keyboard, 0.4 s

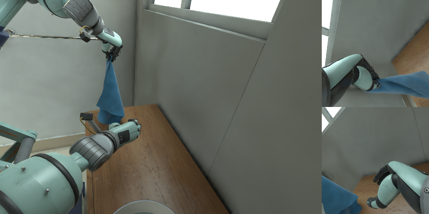R -96 377 459, -33 45 83, 93 -1 37, 45, tips 15 17 124, 21 77 125, 4 77 126, -13 77 122. L -183 212 673, -24 87 44, -88 0 -48, 0, tips 15 -40 125, 21 -52 126, 4 -49 127, -12 -47 122. Camera 548, 6 53 84, 99 -11 0

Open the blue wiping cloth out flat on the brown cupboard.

L> d2 r8 w5 k1 q15 l1
